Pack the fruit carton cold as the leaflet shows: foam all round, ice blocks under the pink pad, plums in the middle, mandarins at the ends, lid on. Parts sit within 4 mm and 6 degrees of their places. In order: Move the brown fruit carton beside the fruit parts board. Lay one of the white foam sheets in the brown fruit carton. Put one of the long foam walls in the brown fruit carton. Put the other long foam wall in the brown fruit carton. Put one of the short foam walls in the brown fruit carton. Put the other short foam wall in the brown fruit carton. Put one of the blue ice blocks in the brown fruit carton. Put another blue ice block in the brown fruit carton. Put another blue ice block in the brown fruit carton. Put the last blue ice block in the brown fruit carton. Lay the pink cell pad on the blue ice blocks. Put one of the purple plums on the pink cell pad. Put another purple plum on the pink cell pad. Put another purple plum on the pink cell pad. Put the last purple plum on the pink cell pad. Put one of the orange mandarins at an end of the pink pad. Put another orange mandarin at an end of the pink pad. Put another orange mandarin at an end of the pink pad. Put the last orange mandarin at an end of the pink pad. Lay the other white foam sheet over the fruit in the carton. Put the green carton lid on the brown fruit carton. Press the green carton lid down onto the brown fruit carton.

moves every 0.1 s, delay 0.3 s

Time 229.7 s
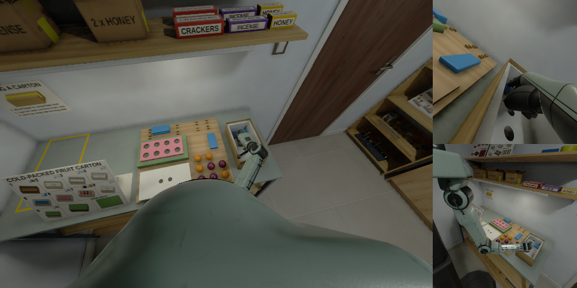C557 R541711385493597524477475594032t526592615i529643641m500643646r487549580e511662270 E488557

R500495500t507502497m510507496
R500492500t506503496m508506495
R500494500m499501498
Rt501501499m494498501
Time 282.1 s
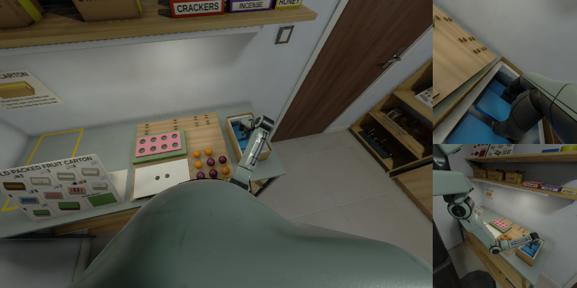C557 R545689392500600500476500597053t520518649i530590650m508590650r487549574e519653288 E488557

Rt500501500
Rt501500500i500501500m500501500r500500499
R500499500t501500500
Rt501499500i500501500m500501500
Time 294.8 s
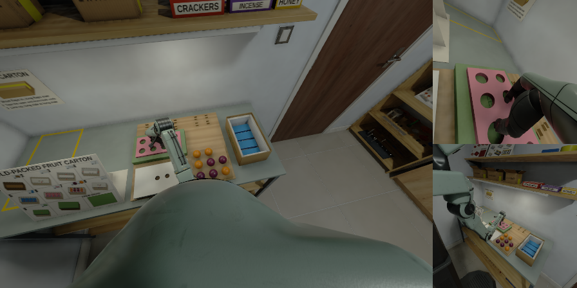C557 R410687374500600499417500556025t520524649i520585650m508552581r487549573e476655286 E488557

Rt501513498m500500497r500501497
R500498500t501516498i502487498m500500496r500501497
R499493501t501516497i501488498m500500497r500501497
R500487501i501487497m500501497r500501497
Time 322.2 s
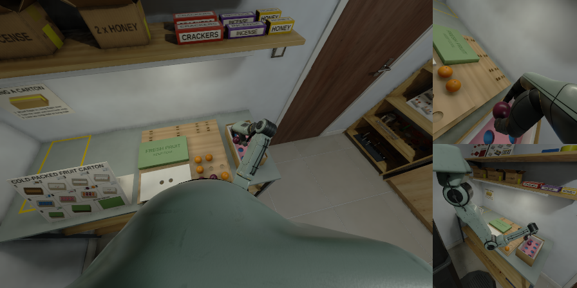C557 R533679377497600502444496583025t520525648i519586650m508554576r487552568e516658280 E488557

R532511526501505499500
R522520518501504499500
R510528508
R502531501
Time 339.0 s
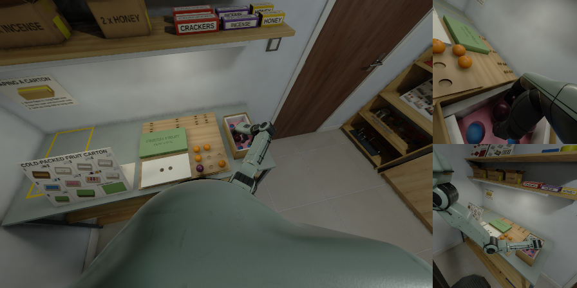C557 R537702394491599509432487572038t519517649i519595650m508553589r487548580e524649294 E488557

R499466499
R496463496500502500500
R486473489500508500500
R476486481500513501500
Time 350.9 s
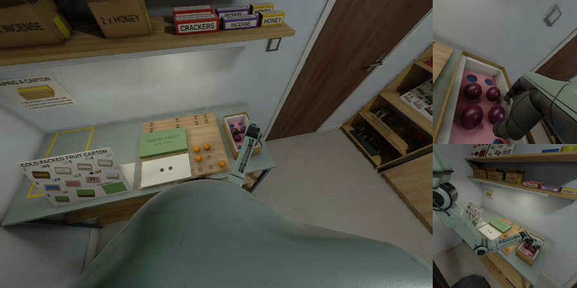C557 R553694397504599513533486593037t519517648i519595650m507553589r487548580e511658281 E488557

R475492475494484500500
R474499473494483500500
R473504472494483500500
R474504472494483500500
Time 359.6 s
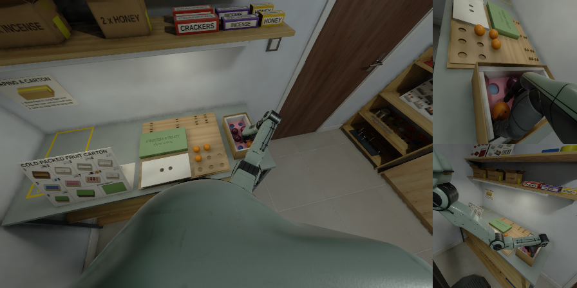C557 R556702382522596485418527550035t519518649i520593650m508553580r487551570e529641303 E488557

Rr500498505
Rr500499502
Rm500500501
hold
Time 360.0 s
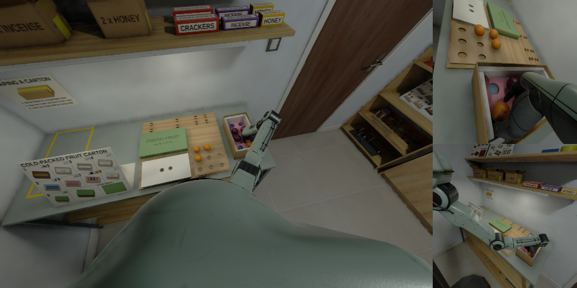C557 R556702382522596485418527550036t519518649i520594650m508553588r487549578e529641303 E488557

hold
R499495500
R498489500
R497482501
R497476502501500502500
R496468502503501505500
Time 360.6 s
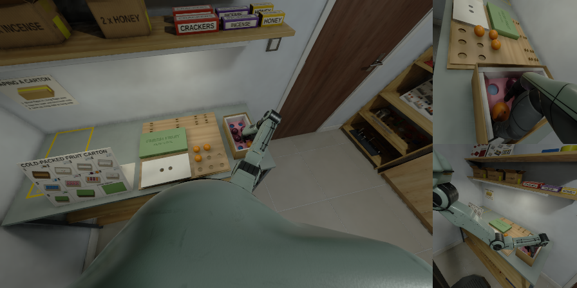C557 R555700382522596485418527550036t519518649i520594650m508552590r487548579e529641303 E488557

R494465501504502508500
R485471498504507507500
R474481494503513505500
R467492491501516503500
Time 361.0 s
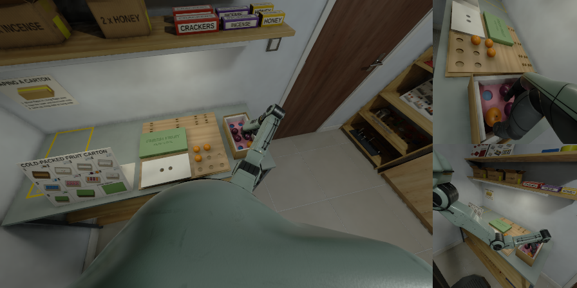C557 R553688383518598489417521552036t519518649i520594650m508552590r487548579e529641303 E488557

R467499491499517501500
R468503491499517500500
R469503491500517500500
R469502491500517501500
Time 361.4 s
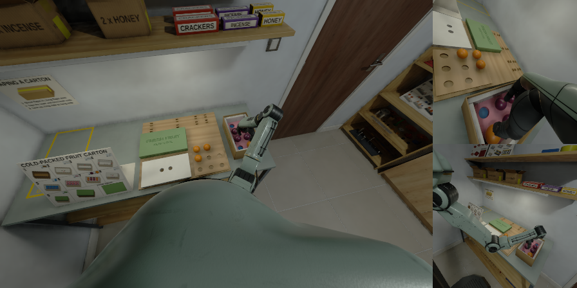C557 R542681381510599490428514568036t519518649i520594650m508552590r487548579e525647297 E488557

R468502490499517501500
R468502491499517500500
R468502491500517500500
R468501491500517500500
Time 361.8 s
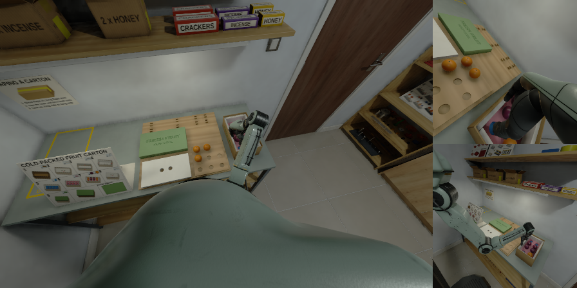C557 R528682377506599487448514585036t519518649i520594650m508552590r487548579e515655288 E488557

R468501491499517500500
R468502492500517500500
R468503492500517500500
R468502491500516501500
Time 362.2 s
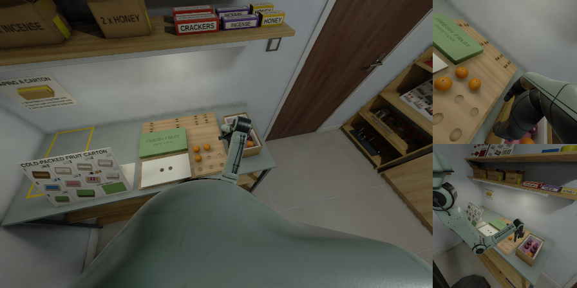C557 R514683373503599485473515595036t519518649i520594650m508552590r487548579e506660279 E488557

R468501491500516501500
R468501491499517500500
R469502491499517500500
R469502492500517500500
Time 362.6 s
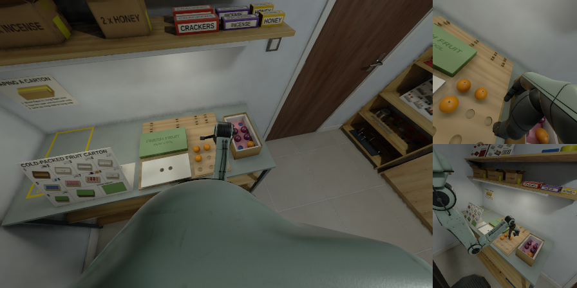C557 R500683369499599485498515599036t519518649i520594650m508552590r487548579e499662271 E488557

R469503491500517500500
R469502490499517500500
R469504491499516501500
R473512492497514502500
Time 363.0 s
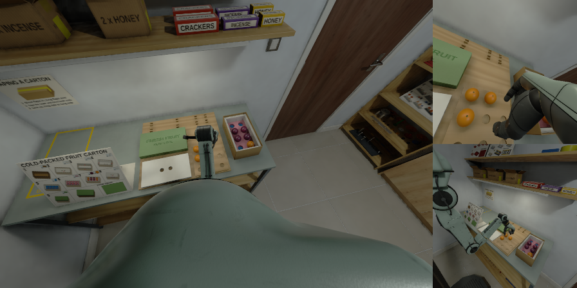C557 R486684365495599486524515596036t519518649i520594650m508552590r487548579e494663267 E488557

R479522493495511502500
R489529497495506503500
R497531500495502503500
R501529500496500502500
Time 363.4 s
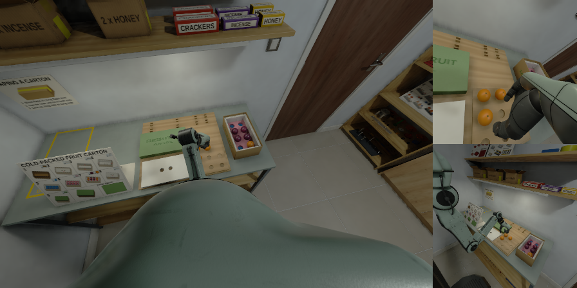C557 R473688361490598484546518587036t519518649i520594650m508552590r487548579e491663266 E488557

R501524500498500502500
R500520499499500501500
R499517500
R499514500
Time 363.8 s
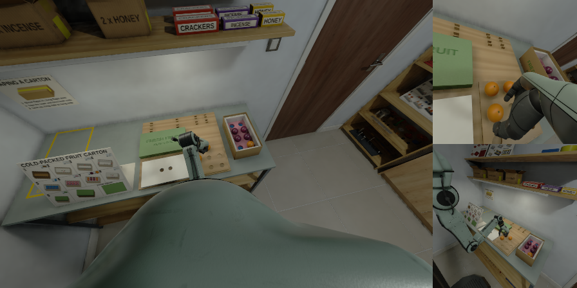C557 R471701360486597478548526584036t519518649i520594650m508552590r487548579e490663266 E488557

R500510499
R500505499
hold
R500500500
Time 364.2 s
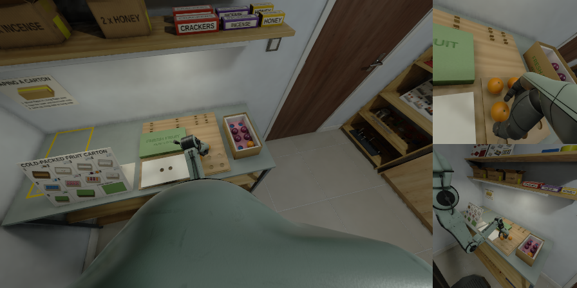C557 R471708360486596477548527584036t519518649i520594650m508552590r487548579e491664264 E488557

hold
hold
R500499501
R499498502
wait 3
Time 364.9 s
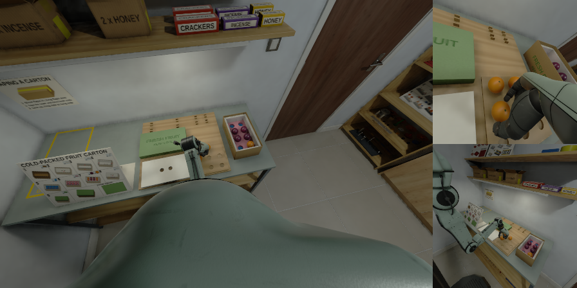C557 R471709360486596478548526584036t519518649i520594650m508552590r487548579e491664264 E488557

Rt500504500i500497500
Rt500507500i500493500
Rt500510500i500490500
Rt500511500i500490500
Rt500502500i500498500m500500499
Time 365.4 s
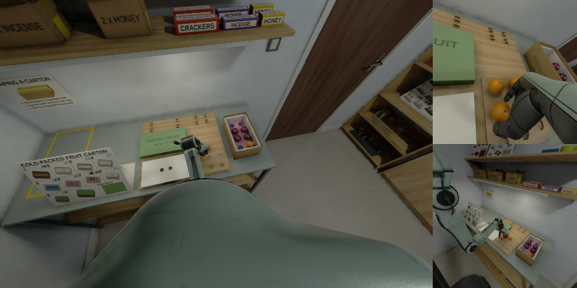C557 R471709360486596478548526584034t519519649i520593650m508552590r487548579e491664264 E488557

Rt501505499i501495499m500500497r500501497
Rt501508498i501492498m500500496r500500496
Rm500500496
Rt501512498i501489498m500500496r500500497
Rm500500496r500500497
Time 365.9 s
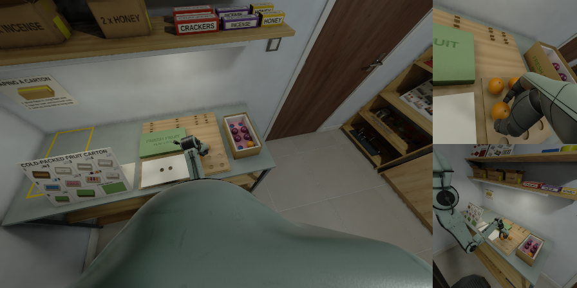C557 R471709360486596478548526584026t519524649i520587650m508552588r487548579e491664264 E488557

Rm500500496r500500497
Rm500500496r500501497
Rm500500496r500501497
R500497500
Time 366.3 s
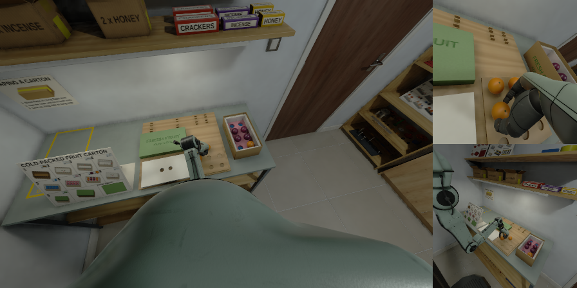C557 R471709360486596478548526584024t519525649i520586650m508553583r487549574e491664264 E488557

R500492500m500501497r500501497
R499485500
R499478500
R499470500501500499500t500511498m500501499r500502499
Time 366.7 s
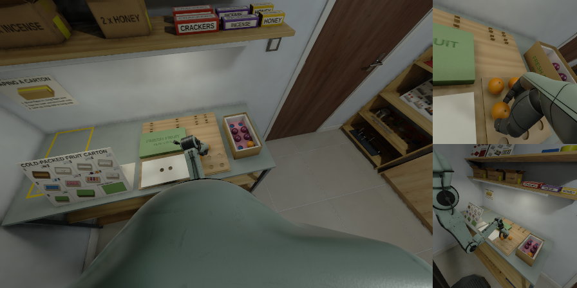C557 R471708360486596478548526584024t519525649i520586650m508553578r487549570e491664264 E488557

R500463500503500498500
R506459501505500497500
R516459503505500497500
R528467506504500498500
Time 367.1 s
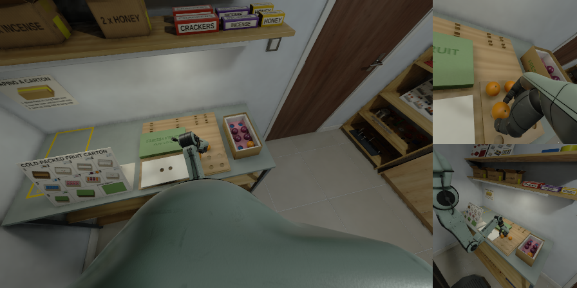C557 R471699360486597479548525584025t519526649i520585650m508554576r487551568e490663266 E488557

R539482510502500499500
R546492513500501499500
R549496513
R550497513
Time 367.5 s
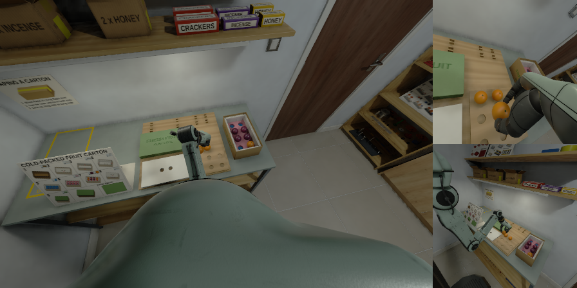C557 R478682362490599486549517586025t519526649i520586650m508554576r487552568e491663269 E488557

R551496514
R551495514501501499500
R549496514
R549496514
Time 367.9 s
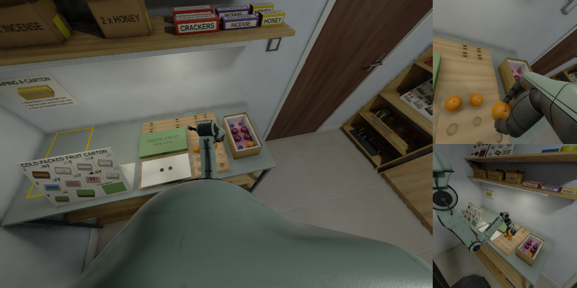C557 R499680367490599486549517585025t519526649i520586650m508554576r487552568e495662273 E488557

R551497513500501500500
R550501512
R546507511499501500500
R534516508497501501500
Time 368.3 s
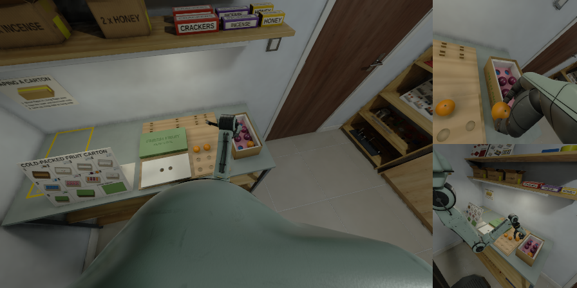C557 R521678374490599487550517585025t519526649i520586650m508554576r487552568e502660279 E488557

R518526505495501502500
R505531502495500502500
R500530500497500501500
R499525499499500501500
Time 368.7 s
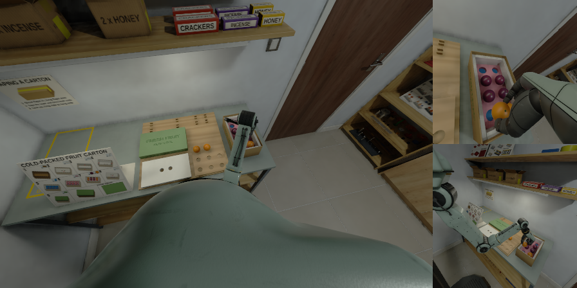C557 R541681378488598484551520584025t519526649i520586650m508554576r487552568e510656286 E488557

R499520500
R500516501500500500500
R500513501
R500509500
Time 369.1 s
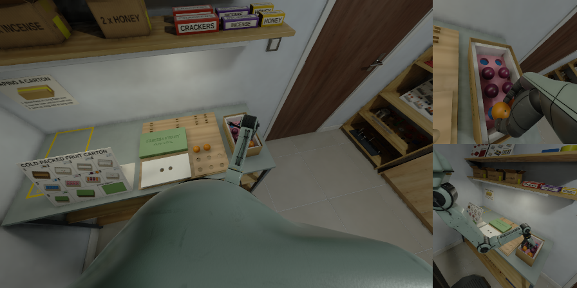C557 R542694378485596478550527582025t519526649i520586650m508554576r487552568e511656286 E488557

hold
hold
hold
hold
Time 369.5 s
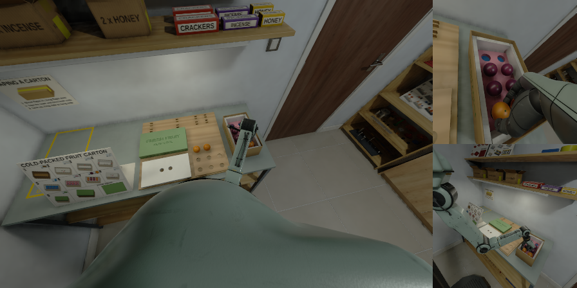C557 R542700379485596478550527582025t519526649i520586650m508554576r487552568e510657285 E488557

R499503500
R498506500
hold
R499501500
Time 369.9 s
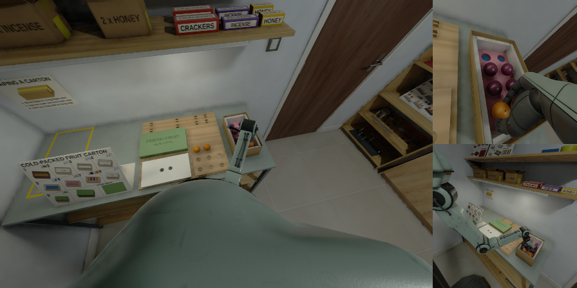C557 R542700379485596478550527582025t519526649i520586650m508554576r487552568e510657284 E488557

hold
hold
Rt501508499i501492499
Rt500503500i500497500
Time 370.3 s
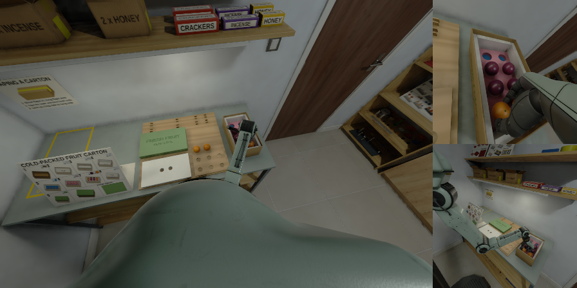C557 R542702379485596478550527582025t519526649i520586650m508554576r487552568e510657284 E488557

Rt500499500i500501500
hold
Rt500499500i500501500
Ri500501500
Rt500497500i500503500
Rt501493500i500507500m500499504r500498503
Rm500498508r500497507
Rt501496500m500498509r500497508
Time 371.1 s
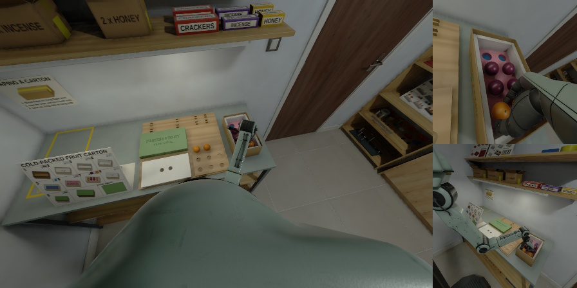C557 R542702379485596478550527582028t518524649i519587650m508554576r487552568e510657284 E488557

Rm500499508r500498507
Rm500500506r500499505
hold
Rr500500502
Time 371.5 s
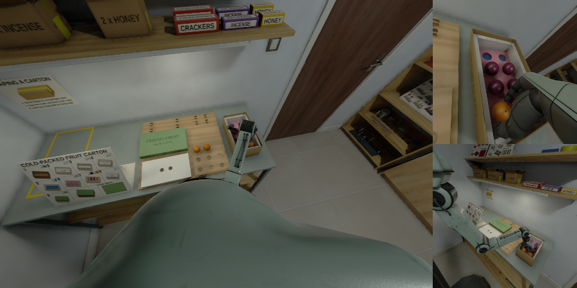C557 R542702379485596478550527582036t519517649i519594650m508552583r487549574e510657284 E488557

Rt500501500
hold
Rm500500501
R500499500
R501495501
R501490502
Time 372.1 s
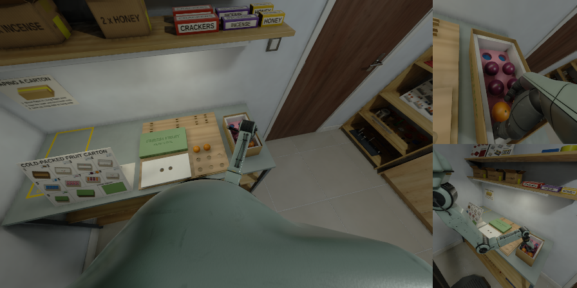C557 R542702379485596478550527582036t520518649i519594650m508552589r487548579e510657284 E488557

R501483502
R502476503502500499500
R502468503505500497500
R499463502508498495500
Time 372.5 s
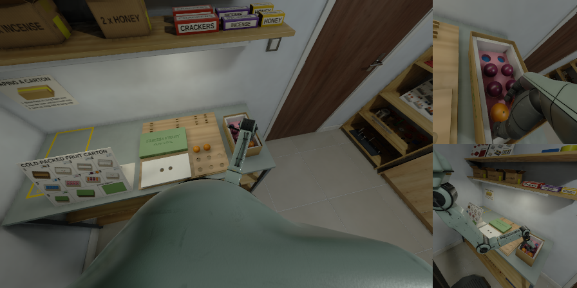C557 R542699379485596478550527582036t520518649i519594650m508552590r487548579e510657285 E488557

R491467501509493496500
R483475500508488498500
R479485499506484500500
R477491500505483501500
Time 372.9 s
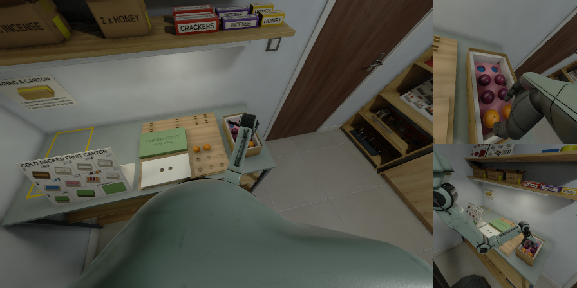C557 R542684381491599487549516586036t520518649i519594650m508552590r487548579e510657285 E488557

R477493500504483502500
R477494499504483502500
R477493499505484502500
R477493499505484502500
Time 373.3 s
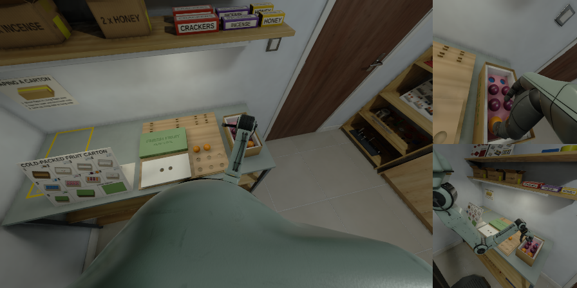C557 R533678381493600495528507596036t520518649i519594650m508552590r487548579e508659281 E488557

R477494498505483501500
R477494498505483501500
R477494498504483502500
R477493498504483502500
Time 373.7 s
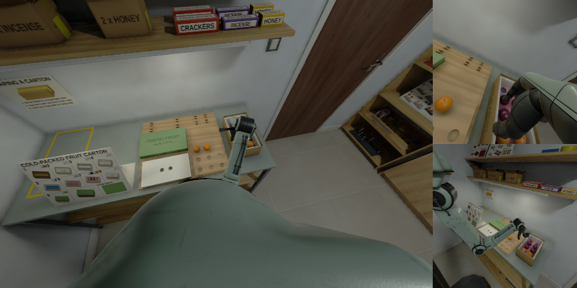C557 R522675381492600500502500600036t520518649i519594650m508552590r487548579e507660278 E488557

R477494498505484502500
R477494498505484502500
R478494498504483501500
R478493499504483501500
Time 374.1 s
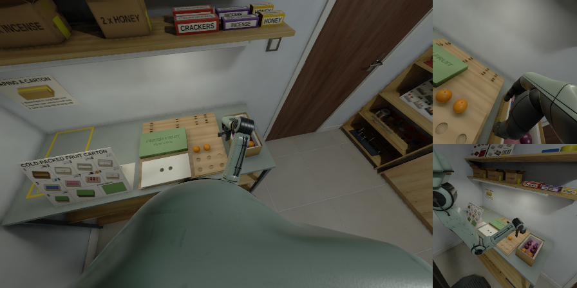C557 R512672380490599505477493597036t520518649i519594650m508552590r487548579e506660277 E488557

R478493499505484502500
R478492499505484502500
R478492499504483501500
R479493500504483501500
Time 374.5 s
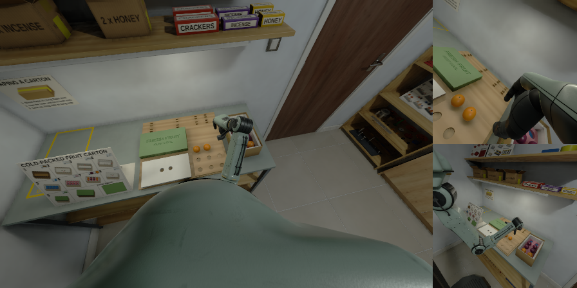C557 R502669380487599509453486587036t520518649i519594650m508552590r487548579e506660277 E488557

R480495500504485502500
R482495500504487502500
R485496499503489501500
R488497498502491501500
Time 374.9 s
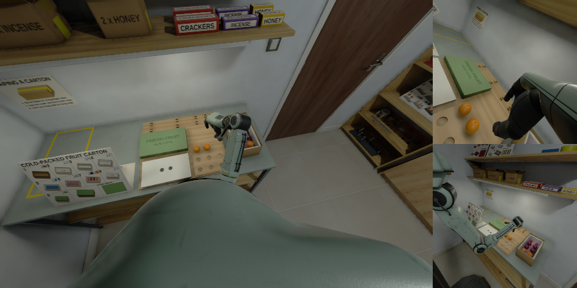C557 R492666380483598513433479571036t520518649i519594650m508552590r487548579e506659280 E488557

R491498499501493501500
R495498500501496500500
R498498500
R499499500
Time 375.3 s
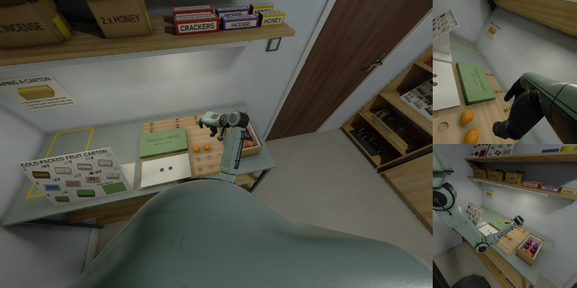C557 R485664380480597514423476559036t520518649i519594650m508552590r487548579e506658283 E488557

R500500500500500501500
R500500500
hold
hold
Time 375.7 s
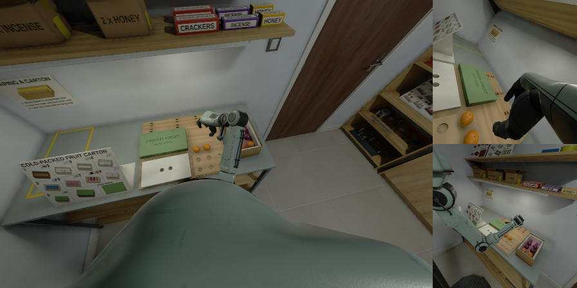C557 R484663380480597514421475557036t520518649i519594650m508552590r487548579e505658284 E488557

R500504500e500504500
R500510500e500510500
R500517500e500517500
R500522500e500521499
R500527500e499522498
